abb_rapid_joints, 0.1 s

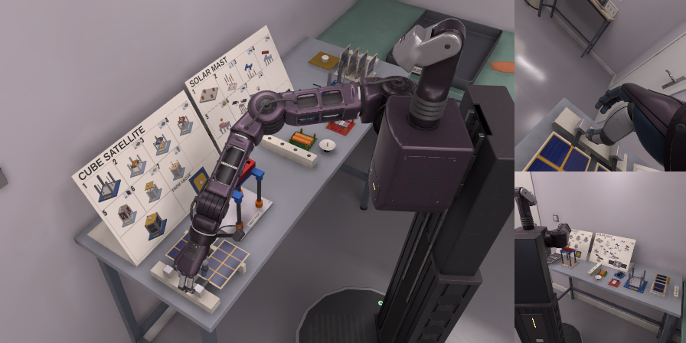R joints 88 -2 -115 68 85 -30 17, 529 177 90, 0 0 -100, 50 86 0, 36, tips 13 15 104, 20 64 105, 5 63 105, -8 34 56, -18 33 50. Torso joints 735. Base. Camera 347 788 1099, 4 -70 -71, -100 -6 0
MoveAbsJ [87.5,-1.7,-114.6,68.3,85.5,-30.5,17.4], vmax, fine, tool0;
g_MoveTo 36.3;
Set_thumb [12.8,14.8,104.1];
Set_index [19.8,63.9,105.0];
Set_middle [5.3,63.5,104.8];
Set_ring [-8.1,34.0,55.8];
Set_little [-17.8,32.7,50.1];
Set_torso [735.1];
Set_base [0.0,0.0,0.0];

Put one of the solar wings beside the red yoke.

MoveAbsJ [85.3,-1.3,-112.4,67.8,82.6,-31.7,17.2], vmax, fine, tool0;
g_MoveTo 36.1;
Set_thumb [13.4,14.8,104.5];
Set_middle [5.3,63.0,105.0];
Set_ring [-8.1,33.8,56.1];
Set_little [-17.5,32.9,49.5];
Set_base [-0.1,-0.1,0.0];
